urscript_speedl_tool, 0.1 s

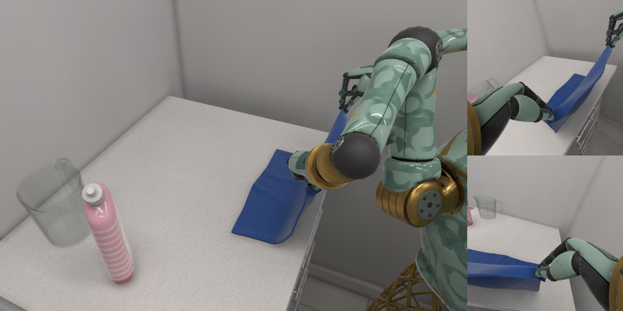R 257 434 703, -35 87 -35, -75 -4 66, 0, tips 13 34 105, 14 44 106, 6 38 53. L 137 432 440, 31 92 24, 72 -6 -70, 0, tips 13 -35 105, 13 -47 106, 6 -38 53. Camera 632, 0 64 77, 100 1 0

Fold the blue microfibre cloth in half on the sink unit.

speedl(in_tool([0.000, 0.000, 0.000, 0.00, 0.00, 0.00]), a=5) # right
rq_move(255) # right
set_thumb([0.000, 0.000, 0.000]) # right
set_index([0.000, 0.000, 0.000]) # right
set_middle([0.000, 0.000, 0.000]) # right
speedl(in_tool([0.002, 0.003, 0.000, 0.00, 0.00, 0.00]), a=5) # left
rq_move(255) # left
set_thumb([0.000, 0.000, 0.000]) # left
set_index([0.000, 0.000, 0.000]) # left
set_middle([0.000, 0.000, 0.000]) # left
